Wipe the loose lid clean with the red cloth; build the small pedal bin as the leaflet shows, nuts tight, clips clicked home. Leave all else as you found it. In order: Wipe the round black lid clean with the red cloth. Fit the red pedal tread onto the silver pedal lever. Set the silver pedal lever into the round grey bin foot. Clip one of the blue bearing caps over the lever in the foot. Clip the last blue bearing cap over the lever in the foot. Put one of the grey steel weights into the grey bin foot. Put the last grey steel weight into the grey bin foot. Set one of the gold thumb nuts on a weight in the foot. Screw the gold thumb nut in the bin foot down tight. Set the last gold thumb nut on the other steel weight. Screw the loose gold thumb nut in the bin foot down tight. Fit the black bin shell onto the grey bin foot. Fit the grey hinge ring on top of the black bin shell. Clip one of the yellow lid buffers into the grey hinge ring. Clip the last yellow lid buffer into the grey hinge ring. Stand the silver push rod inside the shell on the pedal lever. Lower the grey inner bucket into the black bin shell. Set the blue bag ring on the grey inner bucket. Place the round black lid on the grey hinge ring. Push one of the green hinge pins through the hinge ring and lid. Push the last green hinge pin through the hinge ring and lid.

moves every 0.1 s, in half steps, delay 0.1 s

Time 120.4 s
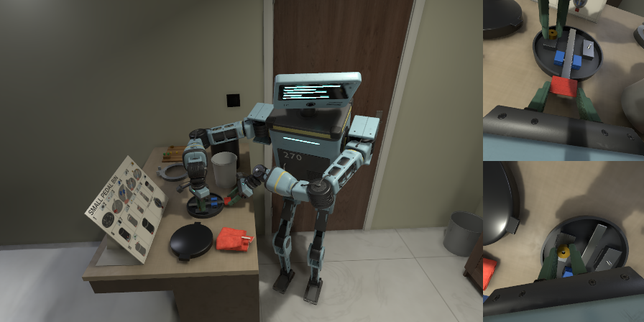C530 R444715512500600500448500586023e439660589 L476716529423564493491499600049e573675479

R500500500499618502500
R500500500499618502500
R500500500500618500500
R500500500500618500500
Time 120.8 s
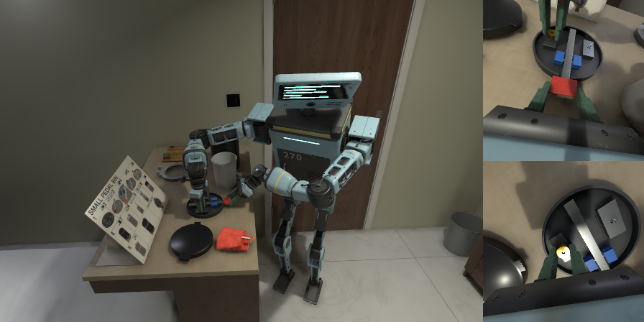C530 R444715512500600501534500594023e439661589 L476716529423563493491499600049e573675479

R500500500499618502500
R500500500499620502500e500500500
R500500500499620502500
R500500500499618502500
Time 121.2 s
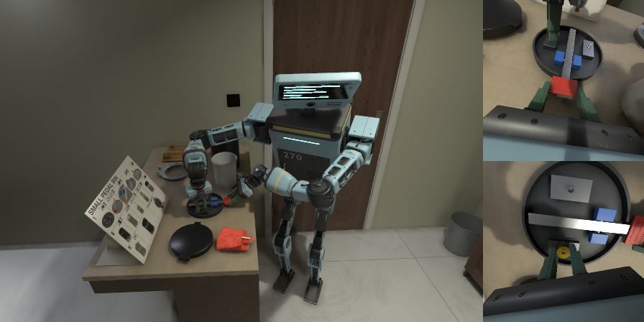C530 R444715512500600501595500532023e439662589 L476716529423563493491499600049e573675479

R500500500499618502500
R500500500500618500500
R500498500500618500500
R500498500500618500500e500500500
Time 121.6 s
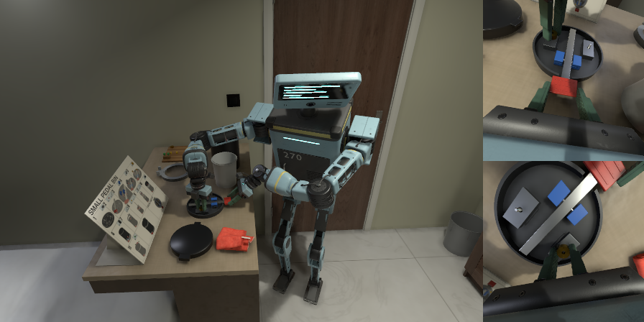C530 R444715512500600500585500447023e439664589 L476716529423563493491499600049e573675479

R500498500500618500500
R500498500500620500500
R500498500502620501500
R500498500502618501500
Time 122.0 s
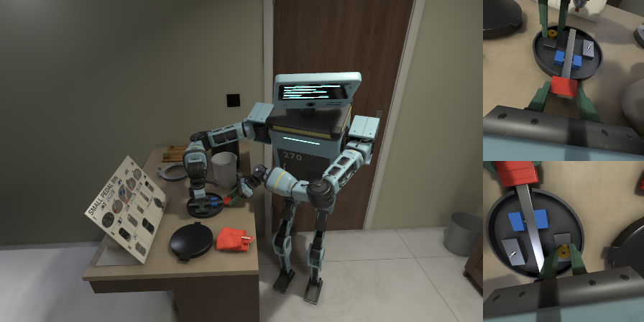C530 R444715512500600500512500401023e440664589 L476716529423564493491499600049e573675479

R500498500499618502500
R500498500499618502500e500500500
R500498500500618500500
R500498500500612500500
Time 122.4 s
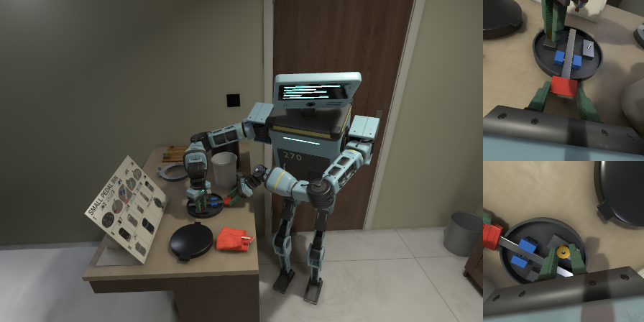C530 R444715512500600500430500428023e440666589 L476716529423564493491499600049e573675479

R500498500500570500500
R500498500500524500500
hold
hold
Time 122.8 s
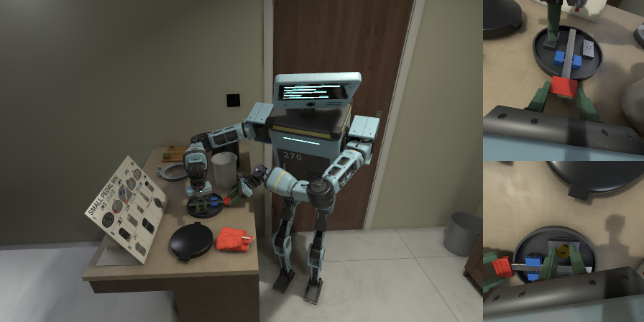C530 R444715512500600501407500463023e440667589 L476716529423563493491499600049e573675479

hold
hold
R500496500
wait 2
R500496500500494500510
R500496500500482500508
R502498501500444500500
R502504501500404500500
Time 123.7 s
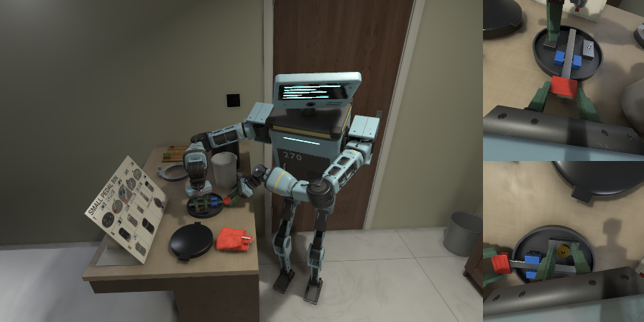C530 R444714512500600500412500453031e440666589 L476716529423564493491499600049e573675479

R500502500500386500500
R500500500500382500500
R500500500500380500500
R500500500500380500500e497488500
